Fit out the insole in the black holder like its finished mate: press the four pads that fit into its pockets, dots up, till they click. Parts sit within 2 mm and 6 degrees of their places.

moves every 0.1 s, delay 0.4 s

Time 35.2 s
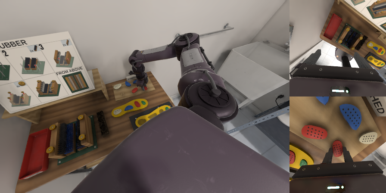C554 R499658383518598506537488592033e545554351 L373560265500600500566500575110e411493200 E451554

R505486486498486500500
R506488486498484500500
R506489486498483500500
R507489486498483500500
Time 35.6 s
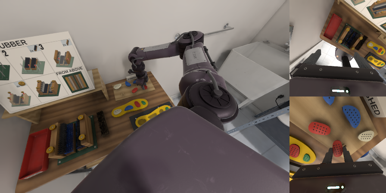C554 R499652381517598507531488594033e548552350 L373560265500600500566500575110e411493200 E451554

R509491485498483500500
R509492485498483500500
R509493485498483500500
R509495484498483500500
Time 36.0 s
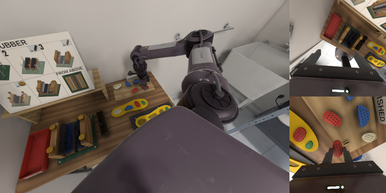C554 R501647375515599508507491599033e554551348 L373560266500600500566500575110e411493200 E451554

R509496483498483500500
R508496483498483500500
R507496483498483500500
R507497484498484501500
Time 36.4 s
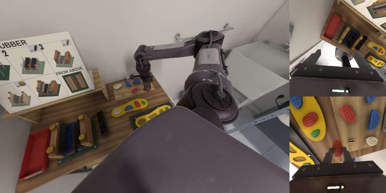C554 R505644369513599509480494598033e562550346 L372560266500600500566500575110e411493200 E451554

R507497484498484501500
R508498483498483500500
R510499483498483500500
R509499483498483500500
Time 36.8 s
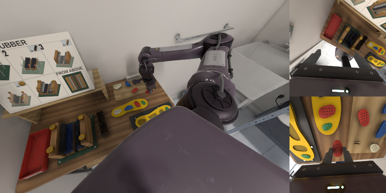C554 R509642362510599509455497589033e569551343 L372560266500600500566500575110e411493200 E451554

R508499483498483500500
R509499484498483500500
R510499484498483500500
R510499483498483500500
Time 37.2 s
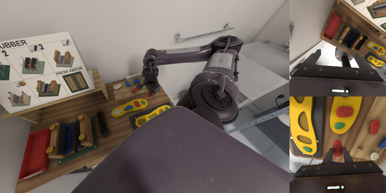C554 R512642355507599508433499574033e575552338 L372560266500600500566500575110e411493200 E451554

R509500483499483500500
R509501483499483500500
R510503483498483500500e511504488
R510503483498484501500
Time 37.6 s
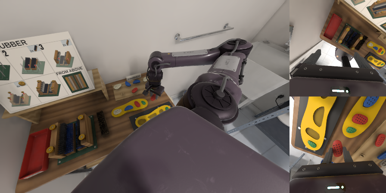C554 R516642348505600506416501554033e581553334 L372560266500600500566500575110e411493200 E451554

R509503484498484501500
R509504484498483500500
R508504484498483500500
R509505484498483500500
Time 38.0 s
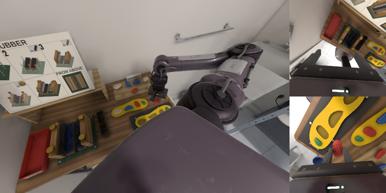C554 R521643341503600505405502530033e587554329 L372560266500600500566500575110e411493200 E451554

R509506484498483500500
R509508485498483500500
R508509487499484500500
R507514487499490500500
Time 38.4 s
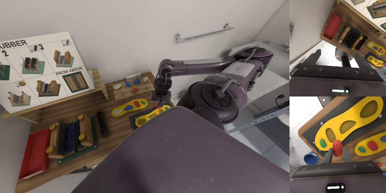C554 R524645335502600503400502504033e592554323 L372560266500600500566500575110e411493200 E451554

R505517489499495500500
R502514493
R501509497
hold
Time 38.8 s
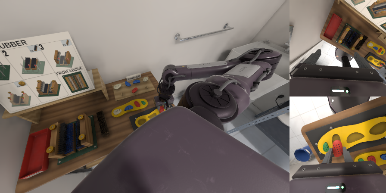C554 R528649329502600501402502479033e594553319 L372560266500600500566500575110e411493201 E451554

R500500499
hold
hold
hold
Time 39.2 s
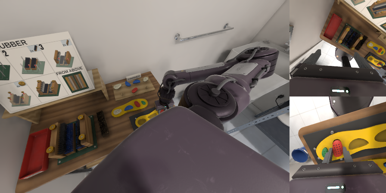C554 R529655326502600500403502477033e594553320 L372560266500600500566500575110e411493200 E451554

hold
R501500498501500501500
R501501498
R501501498
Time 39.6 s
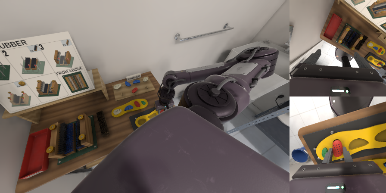C554 R529655327502600500403502477033e594553320 L372560266500600500566500575110e411493201 E451554

hold
R500500499
hold
hold
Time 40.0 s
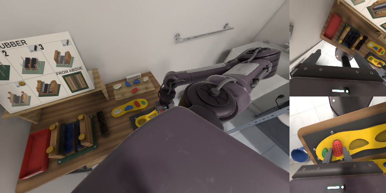C554 R529656326501600501403501477033e594552320 L372560266500600500566500575110e411493201 E451554

hold
R501500499
hold
R501501499
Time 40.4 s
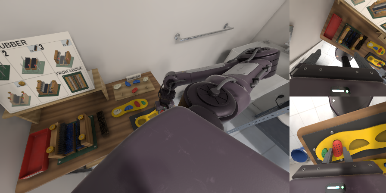C554 R529656326501600501403501477033e594552320 L372560266500600500566500575110e411493200 E451554

R500502498
hold
R500501498
hold
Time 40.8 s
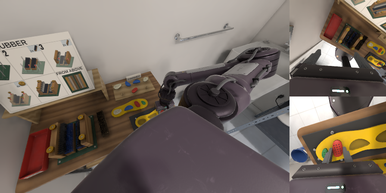C554 R529656326501600501403501477033e594552320 L372560266500600500566500575110e411493201 E451554

hold
hold
R500501499500500500490
R500502499
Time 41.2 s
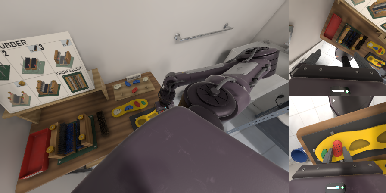C554 R529657326501600501403501477033e594552320 L372560266500600500566500575110e411493201 E451554

R500503500
R500504500
R501505500
R501505500501500499500
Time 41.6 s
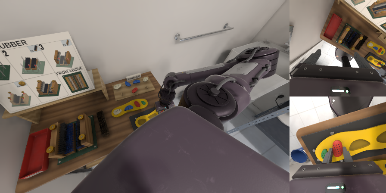C554 R529657326501600500403501477033e594552320 L372560266500600500566500575110e411493201 E451554

hold
hold
R501504500501500499507
R501502500
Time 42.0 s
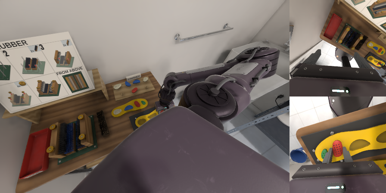C554 R529657327500600500403500477032e594552321 L372560266500600500566500575110e411493201 E451554

R501501500
R501500500
R501499500
R501498500
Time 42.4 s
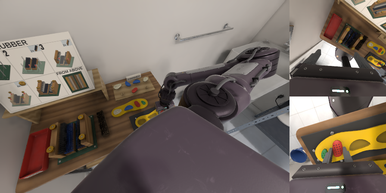C554 R529657327500600501403500476032e594552320 L372560266500600500566500575110e411493201 E451554

hold
hold
hold
R500498498
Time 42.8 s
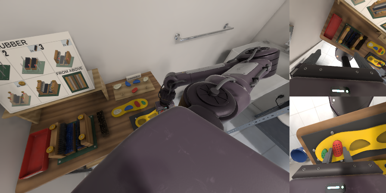C554 R529657326501600501403501476033e594552320 L372560266500600500566500575110e411493201 E451554

R500497498500500500500
hold
hold
hold
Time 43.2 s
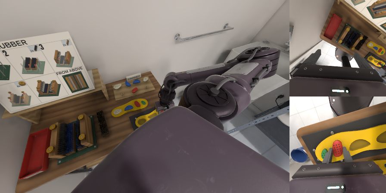C554 R529657326501600501403501477033e594552320 L372560266500600500566500575110e411493201 E451554

R500501498500500500490
R500502498500500500514
R500501499500500500505
hold
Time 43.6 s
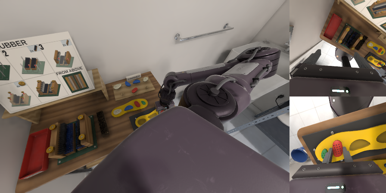C554 R529656326501600501403501476033e594552320 L372560266500600500566500575110e411493200 E451554

hold
hold
hold
hold
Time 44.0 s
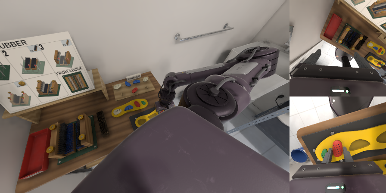C554 R529657326501600501403501477042e594552320 L372560266500600500566500575110e411493201 E451554

hold
R500495499
R499490501
R495486504500502500500
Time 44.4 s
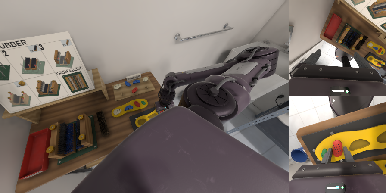C554 R529657326501600501403501477038e594552320 L372560266500600500566500575110e411493201 E451554

R491483508500505500510
R488484511500510500500
R487487512500516500500
R486489514501518500500
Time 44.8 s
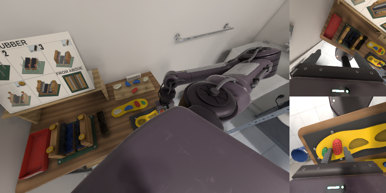C554 R529654327501600501403501477038e594552320 L372560266500600500566500575110e411493201 E451554

R486491515500518500500
R486492514500517500500
R485493514500517500500
R485493514500518500500
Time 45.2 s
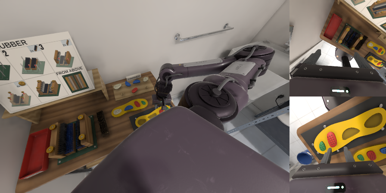C554 R523648332501600500400501496047e592553323 L372560266500600500566500575110e411493201 E451554

R485494514501518500500
R485494514501518500500
R486495514500518500500
R486496514500517500500
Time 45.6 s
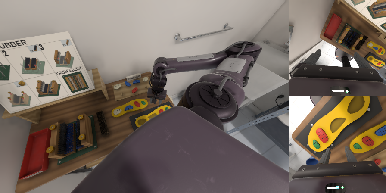C554 R517645339501600500403501523048e586553330 L372560266500600500566500575110e411493200 E451554

R485496514500517500500
R484497514500518500500
R483497514501518500500e479496514
R483497514501517500500e480495512
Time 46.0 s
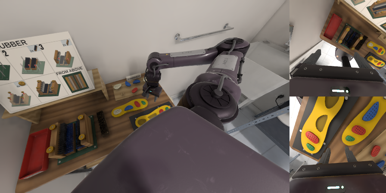C554 R510643346501600500413501549048e580552335 L372560266500600500566500575110e411493200 E451554

R484497514500517500500e481496511 Le498501502
R485498514500518500500e482499510
R484497515501518501500e483499509
R485498514501517500500e482497508
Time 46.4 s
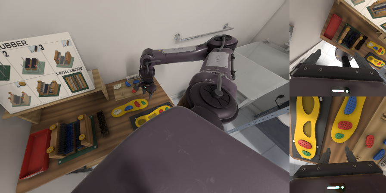C554 R503642353501600500430501571048e572552341 L372561266500600500566500575110e411494200 E451554

R485499512500517500500
R485500513500518500500
R485500514500518500500
R484500515500518500500
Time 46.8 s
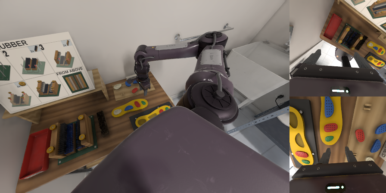C554 R496641360501600500452500588048e565551345 L373561266500600500566500575110e411494200 E451554

R484501515501517500500
R484502514501517500500
R484502514500518501500
R485501514500518501500
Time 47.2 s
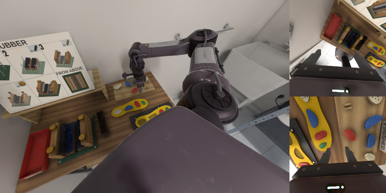C554 R489641367501600499478501598048e557550348 L372560266500600500566500575110e411493200 E451554

R485500514501517500500
R485502514501517500500
R485503514500518500500e475502503
R486503514500518500500e475501502
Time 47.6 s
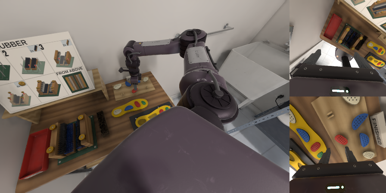C554 R482643374500600499506501600048e548551350 L373560266500600500566500575110e411493200 E451554

R485503514501518500500e475504501
R486505514501518500500e474504500
R487506514501517500500e474506499
R486506513501517500500
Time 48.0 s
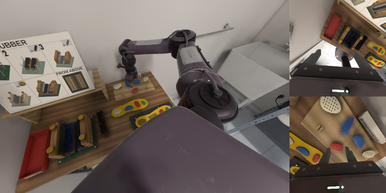C554 R475644381501600499533501595048e539552351 L373560266500600500566500575110e411493200 E451554

R486508512500517501500
R486511511500512501500
R488513510501506500500
R492511507501503500500
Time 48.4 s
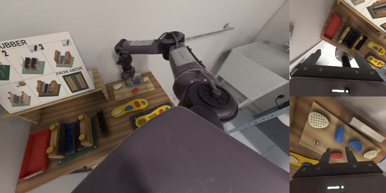C554 R469647388501600500557500582048e529553351 L373560265500600500566500575110e411493200 E451554

R497508503
hold
hold
hold
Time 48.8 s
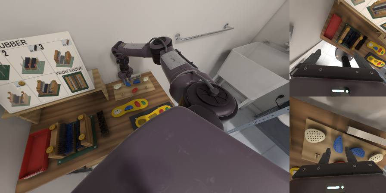C554 R463652393500600500570500572048e518557350 L373560265500600500566500575110e411493199 E451554

R500499498
hold
hold
R501499499
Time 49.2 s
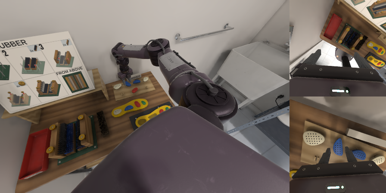C554 R462654394500600500570500572048e516559349 L373560265500600500566500575110e411493199 E451554

R502500499
R502502498
R501503498
R500503499
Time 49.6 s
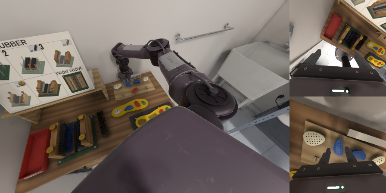C554 R462654394500600500570500572048e516559349 L373560265500600500566500575110e411493199 E451554

R501504499
R501503498
R501501498
hold
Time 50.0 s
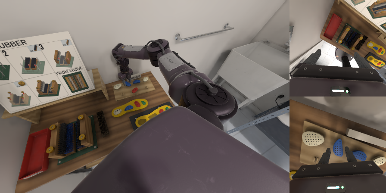C554 R462655394500600500570500572048e516559349 L373560265500600500566500575110e411493199 E451554

R501499498500500500494
hold
hold
hold
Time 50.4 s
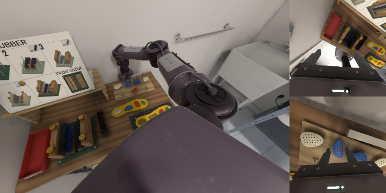C554 R462657394500600500570500572048e515560349 L373560265500600500566500575110e411493199 E451554

R500499498501500500494
hold
R501498498500500500494
hold
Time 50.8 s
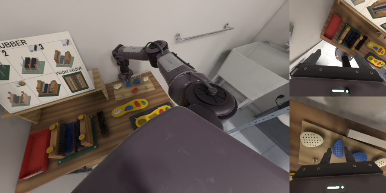C554 R462657394500600500570500572042e515560349 L373560265500600500566500575110e411493199 E451554

R501499498500500500494
hold
R501499498500500500494
hold
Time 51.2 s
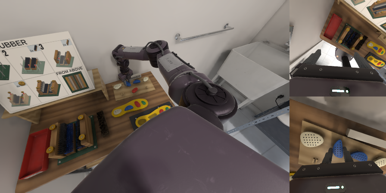C554 R462657394500600500570500572034e515560349 L373560265500600500566500575110e411493199 E451554

hold
hold
hold
hold
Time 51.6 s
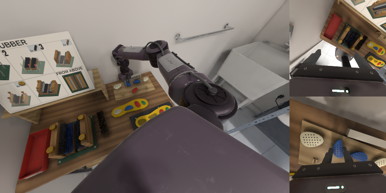C554 R462657394500600500570500572034e515560349 L373560265500600500566500575110e411493199 E451554

R501498498
hold
hold
hold
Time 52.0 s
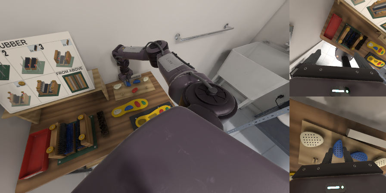C554 R462657394500600500570500572034e515560349 L373560265500600500566500575110e411493199 E451554

R500496497
R501492496
R504485493500499500500
R509479488500498500500
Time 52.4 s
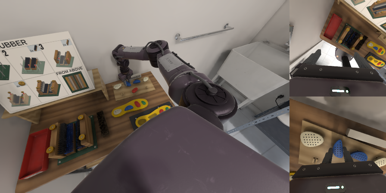C554 R462657394500600500570500572034e515560349 L373560265500600500566500575110e411493199 E451554

R514478482500493500500
R517480477500488500500e527482504
R518483473500485500500e527481502
R519486471500485500500e528487501
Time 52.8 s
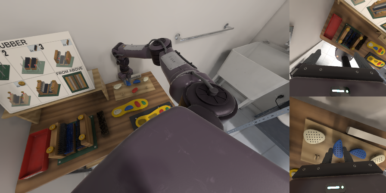C554 R463652392500600500569500572034e518559350 L373560265500600500566500575110e411493199 E451554

R520489470499486500500
R520491470499486499500
R519493470500485500500
R520495470500485500500
